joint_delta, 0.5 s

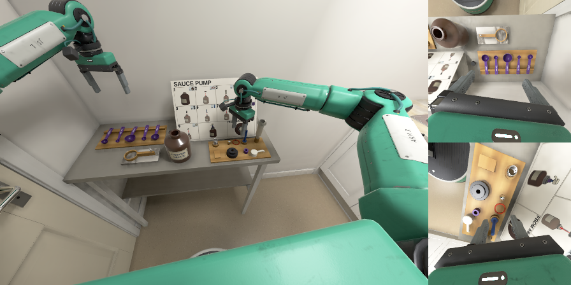R joints 93 42 -93 95 -88 88 -62, 622 -220 104, 0 0 -100, 91 42 0, 51. L joints 105 33 -87 65 -83 105 -162, 720 276 293, 0 0 -100, 26 97 0, 110. Torso joints 633. Camera 136 -14 545, 68 -12 -72, -18 -98 0

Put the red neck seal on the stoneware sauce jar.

R478500492503478477505500
